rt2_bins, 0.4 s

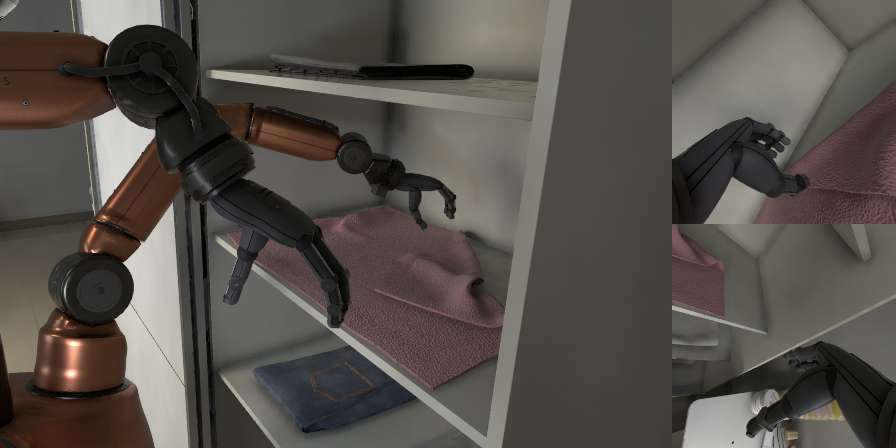R 447 -118 1163, 0 0 -100, 100 0 0, 81, tips 13 -10 103, 18 89 104, 3 90 105, -11 90 102. L 585 497 1071, 39 11 -91, -87 -28 -40, 44, tips 12 -11 104, 18 -67 105, 3 -67 105, -11 -68 102. Camera 567 -532 1373, -17 94 -30, 98 19 3

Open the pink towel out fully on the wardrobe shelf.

0 128 128 128 128 128 128 0 128 128 128 128 128 128 128 128 128 128 128 128 110 72 122 118 136 72 115 128 128 128 128 128 128 128 128 128 128 128 128
